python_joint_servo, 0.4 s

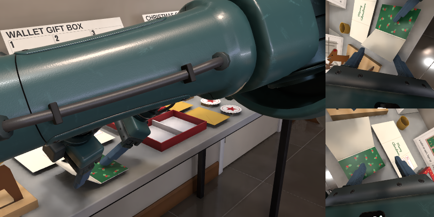R joints 65 4 -92 92 -155 63 20, 472 156 48, 58 41 -71, 82 -29 50, 80. L joints 67 78 -91 132 -141 54 -15, 422 273 69, 57 -11 -81, -82 -11 -56, 80. Torso joints 356. Base. Camera -86 539 398, 64 -67 -37, -73 -69 -1
right.servo_j([1.135, 0.062, -1.612, 1.605, -2.703, 1.106, 0.354])
right.gripper.move(0.080)
left.servo_j([1.167, 1.353, -1.584, 2.302, -2.457, 0.948, -0.267])
left.gripper.move(0.080)
torso.move(0.356)
base.move(0.000, 0.000, 0.000)

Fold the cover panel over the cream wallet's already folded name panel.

right.servo_j([1.135, 0.061, -1.614, 1.602, -2.702, 1.106, 0.353])
left.servo_j([1.158, 1.381, -1.546, 2.219, -2.264, 0.657, -0.295])
